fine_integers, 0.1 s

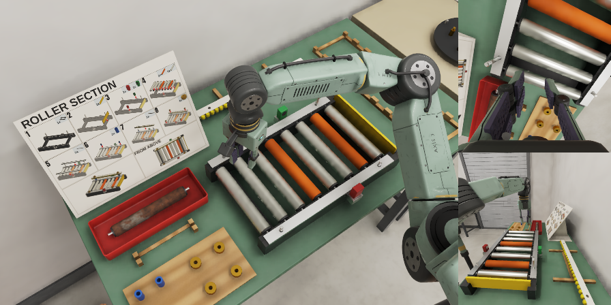R 644 192 1020, 0 -1 -100, -93 -37 0, 32. Base. Camera 236 486 1815, 46 -29 -84, -55 -84 -2
64431,19166,101956,25956,-17648,122,3168,0,0,0

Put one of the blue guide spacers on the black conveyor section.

62540,23757,102056,26846,-16267,-13,3167,-5,-9,-1
